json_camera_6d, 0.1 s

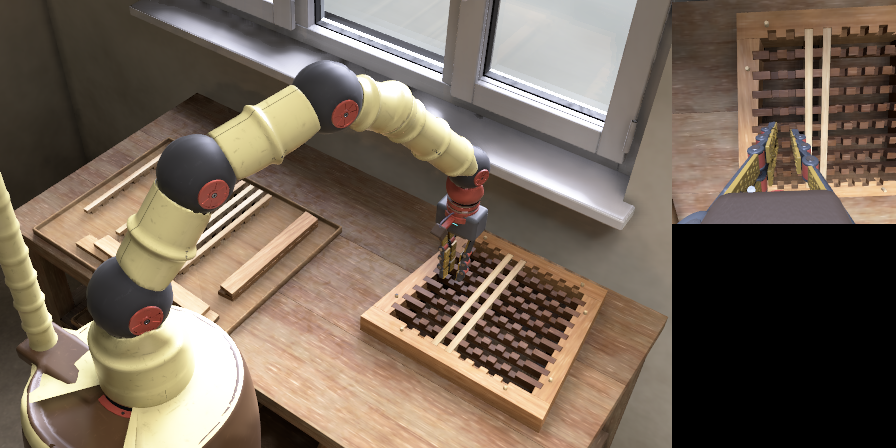R 247 95 1775, 0 73 68, 80 41 -44, 20. Base. Camera 1388, 0 -73 -68
{"arm": {"position": [0.247, 0.095, 1.775], "rotation": [0.605, -0.546, 0.580, 0.796, 0.414, -0.442], "gripper": 0.020}, "base": [0.000, 0.000, 0.000]}

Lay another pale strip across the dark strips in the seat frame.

{"arm": {"position": [0.201, 0.080, 1.790], "rotation": [0.605, -0.543, 0.583, 0.796, 0.416, -0.439], "gripper": 0.020}, "base": [0.000, 0.000, 0.000]}
